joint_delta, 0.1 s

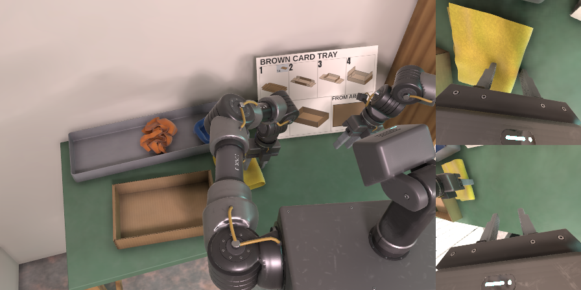R joints 88 32 -94 95 -62 9 -42, 547 -122 146, 0 43 -90, 29 -86 -41, 41. L joints 88 2 -123 65 -72 8 -13, 572 151 20, -5 22 -97, 20 -95 -23, 51. Torso joints 807. Base. Camera -242 295 1203, 61 -2 -79, -6 -100 -2

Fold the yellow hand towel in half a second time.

R500500500499500500500500 L498499499496501501497496 B500500500
